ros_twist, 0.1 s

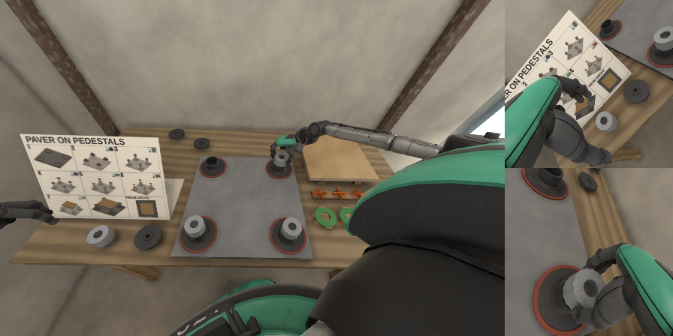R 491 -403 70, 0 0 -100, 91 41 0, 50, tips 15 14 124, 24 79 125, 5 79 125, -10 42 56, -22 42 51. L 400 298 232, 0 0 -100, -71 70 0, 84, tips 15 2 124, 23 -96 126, 6 -96 125, -10 -40 66, -21 -39 59. Base. Head -28 45. Camera 98 -37 584, 58 -33 -74, -47 -88 3

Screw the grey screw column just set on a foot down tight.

right_twist: {linear: {x: 0.000, y: 0.000, z: 0.000}, angular: {x: -0.01, y: 0.00, z: -0.78}}
right_gripper: {position: 0.035}
right_thumb: {thumb_x: 0.000, thumb_y: 0.000, thumb_z: 0.000}
right_index: {index_x: 0.000, index_y: 0.000, index_z: 0.000}
right_middle: {middle_x: 0.000, middle_y: 0.000, middle_z: 0.000}
right_ring: {ring_x: 0.000, ring_y: 0.000, ring_z: 0.000}
right_little: {little_x: 0.000, little_y: 0.000, little_z: 0.000}
left_twist: {linear: {x: 0.000, y: 0.000, z: 0.000}, angular: {x: 0.00, y: 0.00, z: 0.00}}
left_gripper: {position: 0.084}
left_thumb: {thumb_x: 0.000, thumb_y: 0.000, thumb_z: 0.000}
left_index: {index_x: 0.000, index_y: 0.000, index_z: 0.000}
left_middle: {middle_x: 0.000, middle_y: 0.000, middle_z: 0.000}
left_ring: {ring_x: 0.000, ring_y: 0.000, ring_z: 0.000}
left_little: {little_x: 0.000, little_y: 0.000, little_z: 0.000}
cmd_vel: {linear: {x: 0.000, y: 0.000}, angular: {z: 0.00}}
head: {pan: 0.00, tilt: 0.00}
